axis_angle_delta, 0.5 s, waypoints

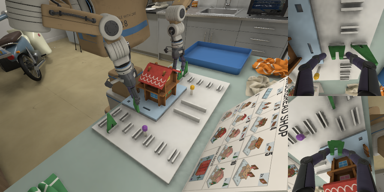R 362 -293 115, 8 16 -98, -89 46 0, 29, tips 0 -23 145, 0 23 146. L 379 81 77, 17 1 -99, 0 100 1, 52, tips 0 34 146, 0 -34 146. Base. Camera 736 -660 528, -52 60 -61, 78 62 -7

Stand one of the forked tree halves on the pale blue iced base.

right position: 1.3 3.4 -0.4; rotation: 0.02 0.00 1.00 19.4; gripper: 1.5; thumb: 0.0 2.3 -1.0; index: 0.0 -3.3 -1.6
left position: 0.1 -0.1 -0.1; thumb: 0.0 0.0 0.0; index: 0.0 0.1 0.0
base: 0.0 0.0 0.0
